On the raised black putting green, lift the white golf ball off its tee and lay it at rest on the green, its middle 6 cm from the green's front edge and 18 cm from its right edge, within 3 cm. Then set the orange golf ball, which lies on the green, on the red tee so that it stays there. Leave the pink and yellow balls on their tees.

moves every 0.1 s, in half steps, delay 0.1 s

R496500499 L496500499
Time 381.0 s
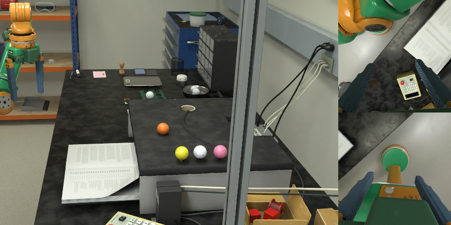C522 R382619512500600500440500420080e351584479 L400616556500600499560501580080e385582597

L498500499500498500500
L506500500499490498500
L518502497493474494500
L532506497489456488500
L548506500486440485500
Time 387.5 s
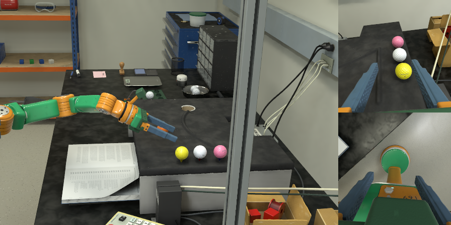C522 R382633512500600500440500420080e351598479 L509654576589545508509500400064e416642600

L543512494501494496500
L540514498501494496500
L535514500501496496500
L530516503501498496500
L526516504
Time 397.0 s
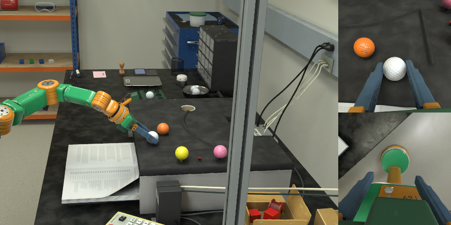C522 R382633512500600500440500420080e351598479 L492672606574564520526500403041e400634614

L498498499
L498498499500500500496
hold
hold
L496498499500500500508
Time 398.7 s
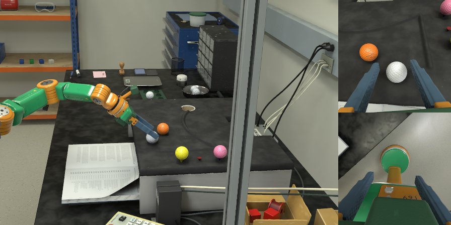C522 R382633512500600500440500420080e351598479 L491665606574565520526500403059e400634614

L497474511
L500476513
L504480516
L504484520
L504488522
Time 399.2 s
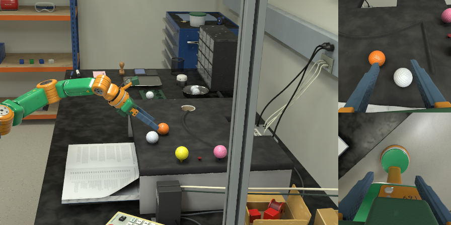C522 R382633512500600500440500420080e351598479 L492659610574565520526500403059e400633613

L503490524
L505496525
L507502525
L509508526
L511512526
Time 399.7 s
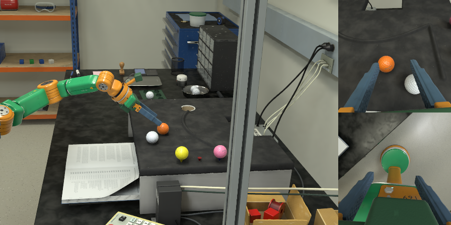C522 R382633512500600500440500420080e351598479 L494659617574565520526500403059e401634613

L512516522
L511518518
L511522514
L509526511
L510528509
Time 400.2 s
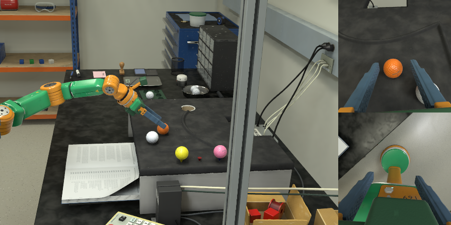C522 R382633512500600500440500420080e351598479 L498664622574565520526500403059e403635612

L508526507
L505522506
L503518503
L501514502
L500508500
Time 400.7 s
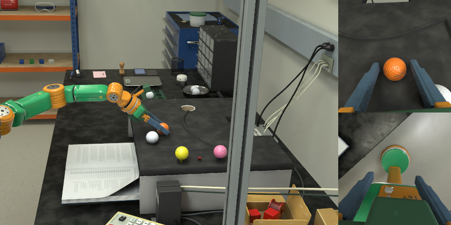C522 R382633512500600500440500420080e351598479 L501671624574564520526500403059e405636611

hold
hold
hold
L496498499500500500496
hold
L496498499500500500496
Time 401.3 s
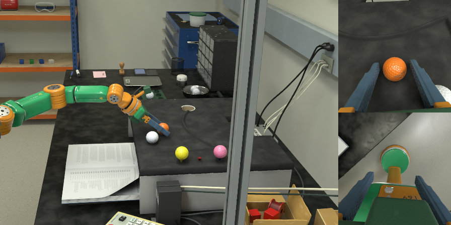C522 R382633512500600500440500420080e351598479 L501672624574564520526500403055e405636610

hold
L496498499501500498496
hold
L496498499500500500496
hold
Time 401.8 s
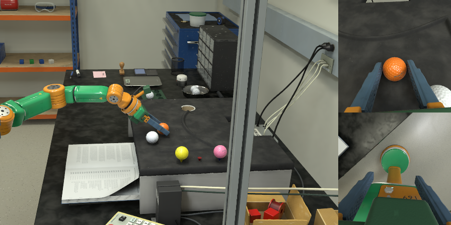C522 R382633512500600500440500420080e351598479 L501672624574564520526500403047e405636611

L496500499500500500496
hold
L496498499500500500496
hold
hold
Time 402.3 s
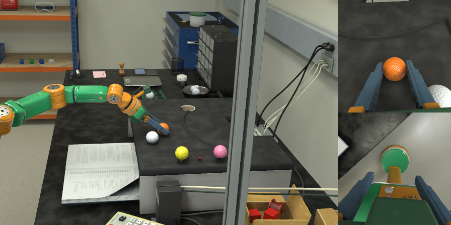C522 R382633512500600500440500420080e351598479 L501672624574564520526500403041e405636610

hold
L496494499
L496488499
L497480497
L499474498
L501472496
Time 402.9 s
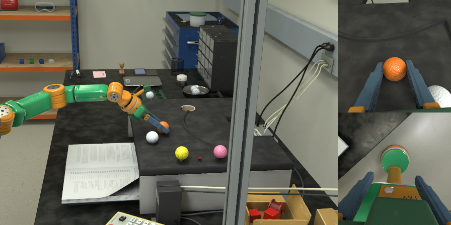C522 R382633512500600500440500420080e351598479 L501670624574564520526500403041e405636610

L503474490
L504472487501500496500
L507470483502502494500
L511470478502502492500
L512470472500502492500
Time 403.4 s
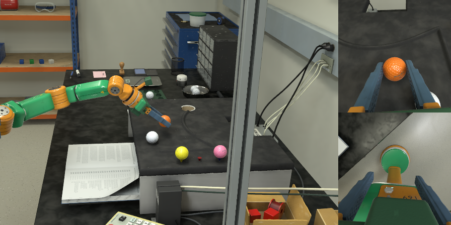C522 R382633512500600500440500420080e351598479 L503662621575563520525500403041e408637609

L516470469500504492500
L519474466502504494500
L522476463502502492500
L523478457500502492500
L523478453500504492500
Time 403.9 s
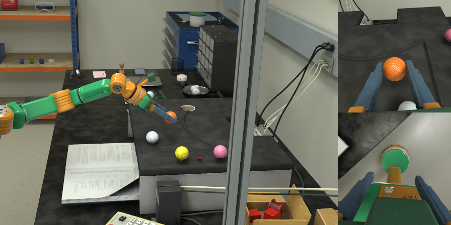C522 R382633512500600500440500420080e351598479 L508655613579558519523500403041e413639604

L523480451503504490500
L523484451503504490500
L523490451500504492500
L525498451500504492500
L530502450502502492500
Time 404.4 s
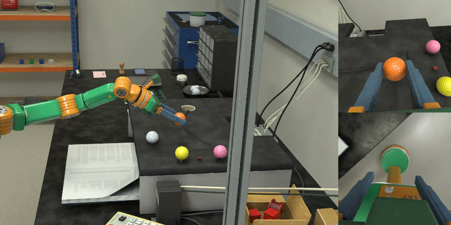C522 R382633512500600500440500420080e351598479 L515651600583552517520500402041e419640597

L528504448502502492500
L526506447500504492500e517500470
L522510454500504492500
L518510460500504492500
L518514462502504492500
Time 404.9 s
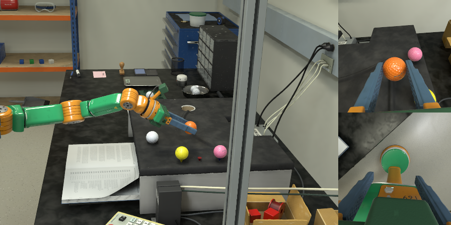C522 R382633512500600500440500420080e351598479 L524653586587546516518500402041e424641588

L517516463502502494500
L516518469501502496500
L511520476
L505520483
L504518487
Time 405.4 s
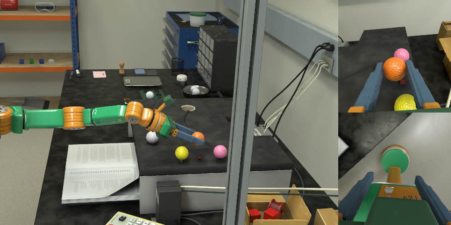C522 R382633512500600500440500420080e351598479 L530659578589543514516500401041e426643580

L503518489
L500518492
L499516496
L497512497
L494506498
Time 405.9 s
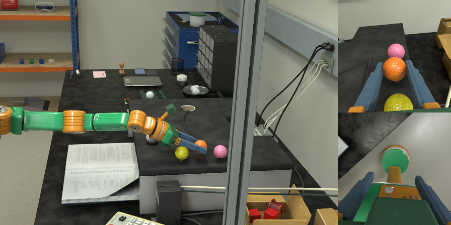C522 R382633512500600500440500420080e351598479 L532664575589543514516500401041e427644575

L494500500
hold
hold
hold
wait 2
L492498500
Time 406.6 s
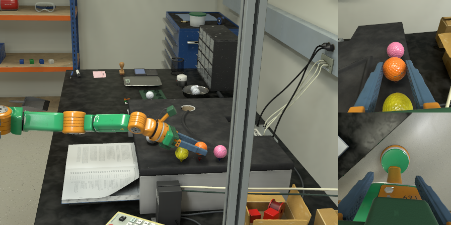C522 R382633512500600500440500420080e351598479 L532665575589543514516500401041e427644575

hold
hold
hold
L494504498
L494508500
L496510501
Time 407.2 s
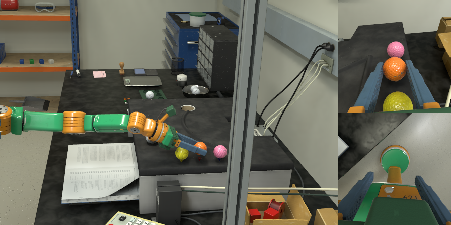C522 R382633512500600500440500420080e351598479 L531666575589543514516500401041e427645576

L496508499
L494504498
L492502500
hold
hold
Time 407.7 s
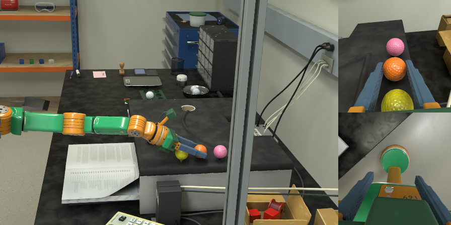C522 R382633512500600500440500420080e351598479 L531668575589543514516500401041e427646576

hold
L495500496
hold
L494500498
L496500499
